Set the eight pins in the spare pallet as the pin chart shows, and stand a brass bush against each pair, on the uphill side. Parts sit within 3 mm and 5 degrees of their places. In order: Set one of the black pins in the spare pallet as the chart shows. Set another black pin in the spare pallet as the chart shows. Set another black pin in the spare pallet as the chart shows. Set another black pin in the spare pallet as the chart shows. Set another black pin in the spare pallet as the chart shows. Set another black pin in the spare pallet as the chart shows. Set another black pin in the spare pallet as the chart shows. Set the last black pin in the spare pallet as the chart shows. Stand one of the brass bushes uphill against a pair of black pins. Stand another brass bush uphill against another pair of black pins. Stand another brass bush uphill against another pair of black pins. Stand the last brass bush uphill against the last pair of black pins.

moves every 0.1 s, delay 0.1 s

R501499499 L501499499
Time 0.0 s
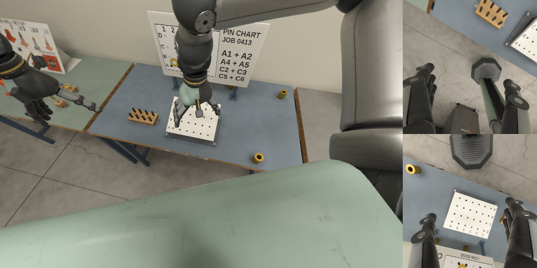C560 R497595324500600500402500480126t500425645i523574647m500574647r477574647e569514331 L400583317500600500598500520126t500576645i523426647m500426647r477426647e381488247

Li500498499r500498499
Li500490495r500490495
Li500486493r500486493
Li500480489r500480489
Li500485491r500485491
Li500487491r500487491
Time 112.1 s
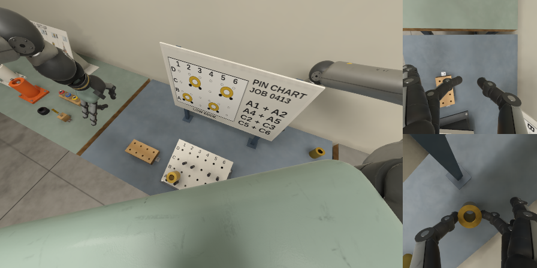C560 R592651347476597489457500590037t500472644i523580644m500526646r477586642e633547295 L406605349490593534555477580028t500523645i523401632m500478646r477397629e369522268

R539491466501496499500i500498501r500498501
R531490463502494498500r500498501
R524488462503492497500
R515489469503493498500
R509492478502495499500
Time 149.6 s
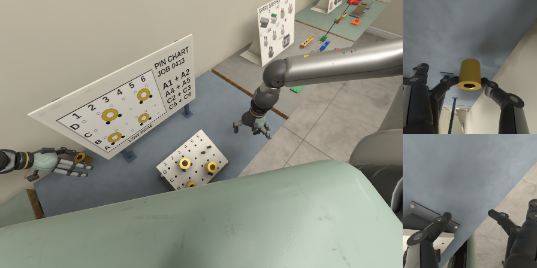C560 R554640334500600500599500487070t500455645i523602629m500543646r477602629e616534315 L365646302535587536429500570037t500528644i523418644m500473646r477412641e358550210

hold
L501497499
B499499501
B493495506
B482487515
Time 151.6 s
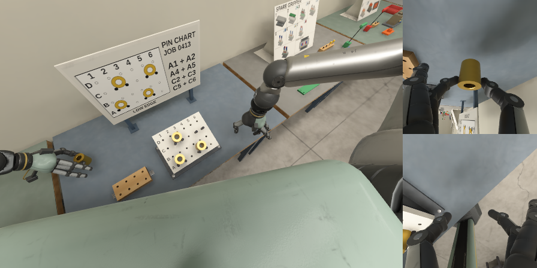C560 R554640334500600500599500487070t500455645i523602629m500543646r477602629e616534315 L365645302535587536429500570037t500528644i523418644m500473646r477412641e358550210

hold
hold
L510493501500504501500
L521489504501508503500
L531486509501512504500
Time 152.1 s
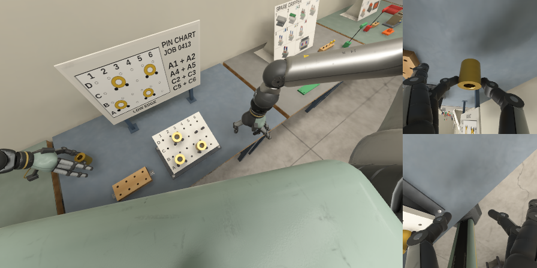C560 R554640334500600500599500487070t500455645i523602629m500543646r477602629e617534315 L368644302535587534432499573037t500528644i523418644m500473646r477412641e358550210

L537485512500515505500
L542483514500517505500
L545481513500518505500
L546479513501517505500
L548477513501517505500
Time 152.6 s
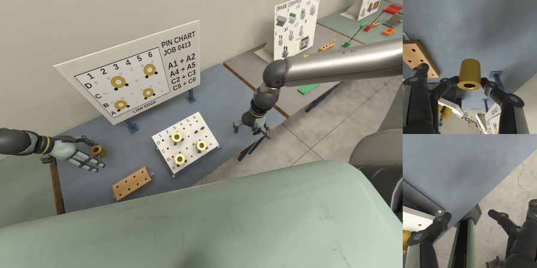C560 R554640334500600500599500487070t500455645i523602629m500543646r477602629e616534315 L389637309536590524457493590037t500528644i523418644m500473646r477412641e356548219

L547478512500517505500
L546479511500517505500e503487541
L546479511501517505500e504484542
L544478510501516505500
L546478509501516505500
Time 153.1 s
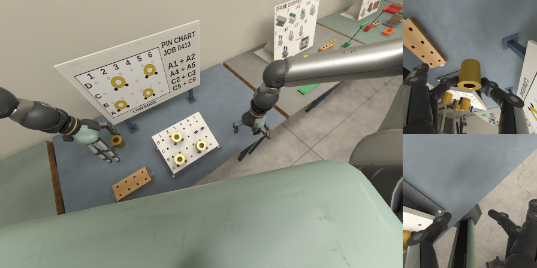C560 R554640334500600500599500487070t500455645i523602629m500543646r477602629e616534315 L414626316533593514488489599037t500528644i523418644m500473646r477412641e357543239

L548478508500516504500
L548478509500516504500e520480550
L548478510501515504500e525479550
L548480510501515504500e530480549
L550482510501516505500
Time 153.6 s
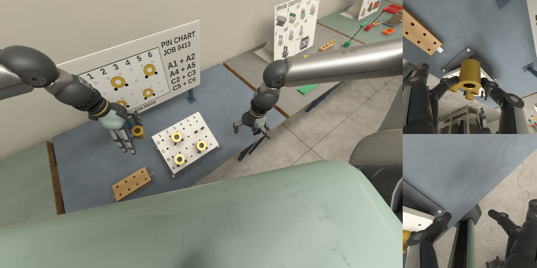C560 R554640333500600500599500487070t500455645i523602629m500543646r477602629e616534314 L442614322527596505522489597037t500528644i523418644m500473646r477412641e369531270

L550484511500516505500
L550487512501516505500
L551492513501516504500
L550497513501515504500e553487539
L549504512501516505500
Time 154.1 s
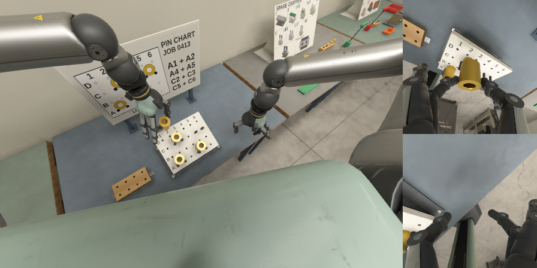C560 R554640333500600500599500487070t500455645i523602629m500543646r477602629e616534314 L467610328519598499548492587037t500528644i523418644m500473646r477412641e388524291

L549509512501517505500
L547514513501516505500
L544516514501516505500
L535515512501515504500
L525514509501513503500
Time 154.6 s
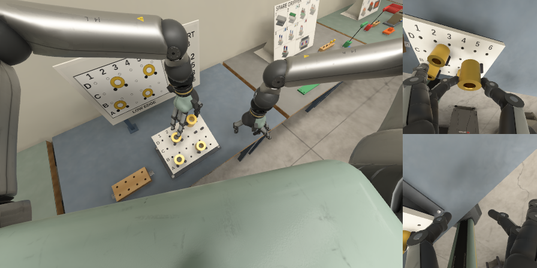C560 R554640333500600500599500487070t500455645i523602629m500543646r477602629e616534314 L492618336508600495574498568037t500528644i523418644m500473646r477412641e420523308

L512517507501507502500
L503521507
L496521505
L495517503501500499500
L496509501
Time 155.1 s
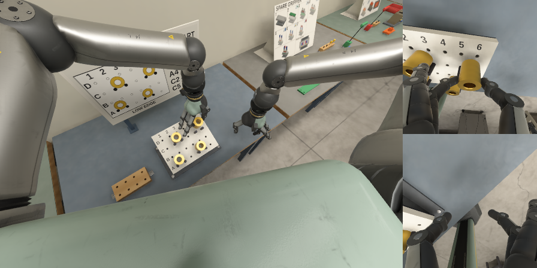C560 R554640333500600500599500487070t500455645i523602629m500543646r477602629e615534314 L497629341505600495580499561037t500528644i523418644m500473646r477412641e432529311

hold
L500497498
hold
hold
hold
hold
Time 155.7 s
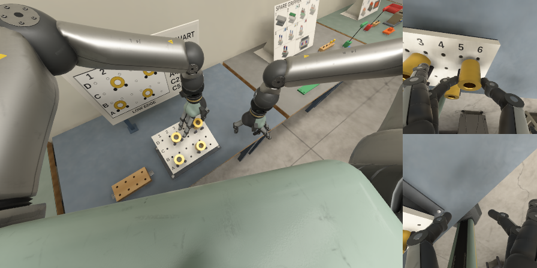C560 R554640333500600500599500487070t500455645i523602629m500543646r477602629e615534314 L496631341505600495580499561037t500528644i523418644m500473646r477412641e432530312

L498497498
hold
hold
hold
L499500497501500501500
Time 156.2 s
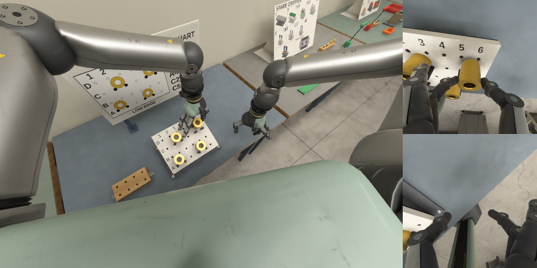C560 R554640333500600500599500487070t500455645i523602629m500543646r477602629e616534314 L496631341505600496580499561037t500528644i523418644m500473646r477412641e431530312

L499503496
L500504495501500501500
L500503495501500501500
L500502497
L499501498
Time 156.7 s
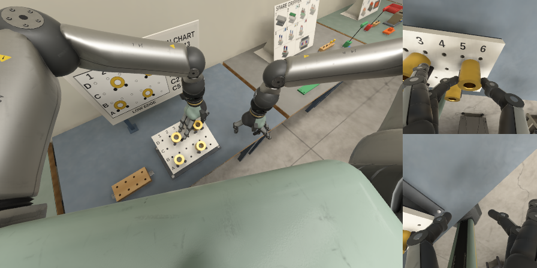C560 R554640333500600500599500487070t500455645i523602629m500543646r477602629e616534314 L496633339503600497580499561037t500528644i523418644m500473646r477412641e432531312

hold
L499499498
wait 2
Lt500513500i500502500m500501499r500499499
Lt500524499i500501499m500485501r500497498
Lt500525499i500501500m500484501
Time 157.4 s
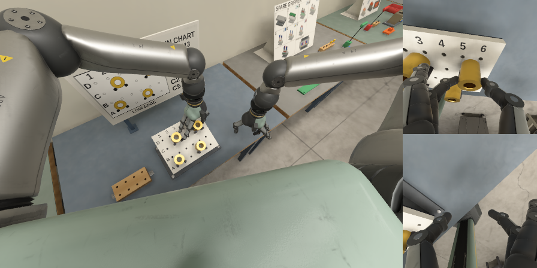C560 R554640333500600500599500487070t500455645i523602629m500543646r477602629e616534314 L496633339503600497580499561041t500532644i523420644m500473646r477413642e432531312

L500501499t500518499i500504501m500483501
Lt500501500i500506502m500491499
Lt500494501m500499499r500499499
Lt500492501i500505501
Li500505501m500503500
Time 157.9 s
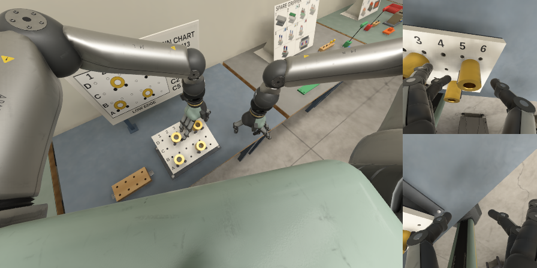C560 R554640333500600500599500487070t500455645i523602629m500543646r477602629e615534314 L496634339503600497580499561074t500548644i523425645m500456647r477410640e433532312

Li500505501r500496498
Li500505501
Li500505500r500497498
Li500505500r500503502
L499497498r500505503
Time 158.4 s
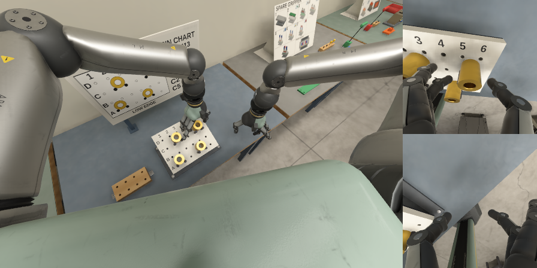C560 R554640333500600500599500487070t500455645i523602629m500543646r477602629e616534314 L496634339503600497580499561066t500543645i523433647m500459647r477410639e433532312

L500490495r500503502
L502480493r500502501
L504469492r500502501
L505461491r500502500
L505458491r500502501e502473493
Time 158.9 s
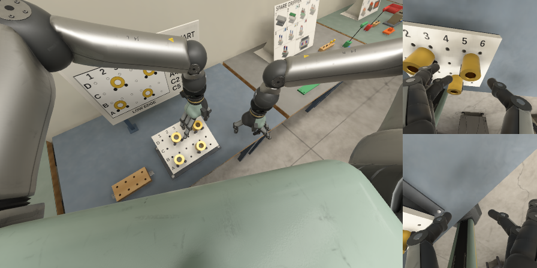C560 R554640333500600500599500487070t500455645i523602629m500543646r477602629e616534314 L498626337503600497580499561066t500543645i523436647m500459647r477414642e432527311

L504461493r500504501e504469491
L502471495r500506502e505473491
L501480496e504481493
L500490497r500506502e502492497
Lr500506502e502500500
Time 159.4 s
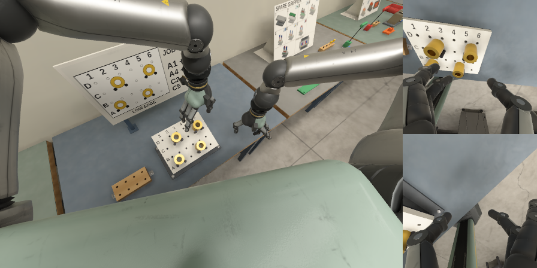C560 R554640333500600500599500487070t500455645i523602629m500543646r477602629e615534315 L500608335503600497580499561066t500543645i523436647m500459647r477421644e433513307

L499499499r500506502
Lr500506501
Lr500505501
Lr500504500
hold
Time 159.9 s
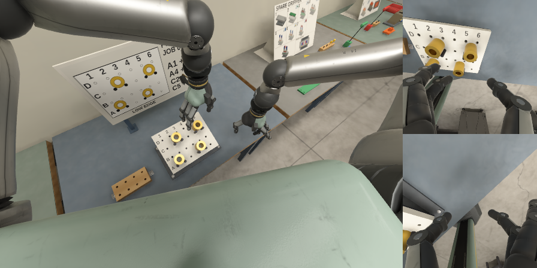C560 R554640333500600500599500487070t500455645i523602629m500543646r477602629e616534314 L500607334503600497580499561066t500543645i523436647m500459647r477430647e433512306

hold
hold
hold
hold
hold
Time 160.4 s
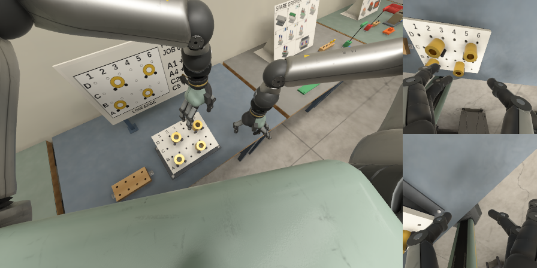C560 R554640333500600500599500487070t500455645i523602629m500543646r477602629e616534314 L500607334503600497580499561066t500543645i523436647m500459647r477432646e433512306

hold
hold
hold
hold
hold
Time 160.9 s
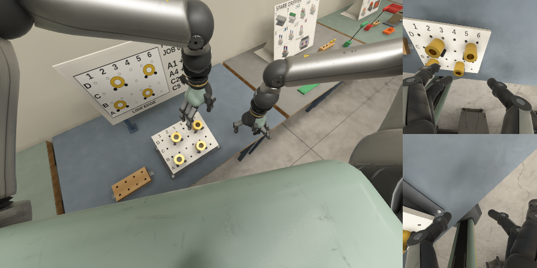C560 R554640333500600500599500487070t500455645i523602629m500543646r477602629e616534314 L500607334503600497580499561066t500543645i523436647m500459647r477432646e433512306

done
